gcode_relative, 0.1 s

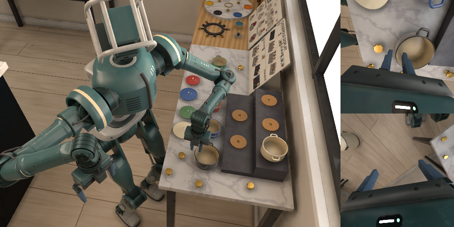R 275 -381 350, 0 0 -100, 0 100 0, 110. L 341 96 79, 0 0 -100, 93 36 0, 26. Base. Camera 737 -598 1216, -41 52 -75, 78 63 1

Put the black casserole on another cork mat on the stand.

T2 G91 G1 X0.1 Y0.0 Z-5.0
